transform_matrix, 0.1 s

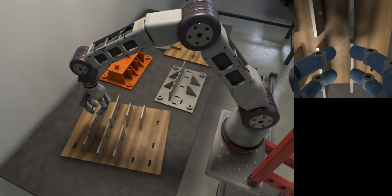R 881 189 135, 0 -1 -100, 98 20 0, 17, tips 18 -17 147, 18 17 147, -18 17 147, -18 -17 146. Base. Camera 468 618 840, 26 -60 -75, -92 -40 0
matrix: -0.201 0.980 -0.003 0.881 0.980 0.201 -0.008 0.189 -0.008 -0.005 -1.000 0.135; gripper: 0.017; thumb: 0.018 -0.017 0.147; index: 0.018 0.017 0.147; middle: -0.018 0.017 0.147; ring: -0.018 -0.017 0.146
base: 0.000 0.000 0.000

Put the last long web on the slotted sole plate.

matrix: -0.208 0.978 0.003 0.894 0.978 0.208 0.004 0.209 0.003 0.004 -1.000 0.120; thumb: 0.018 -0.016 0.147
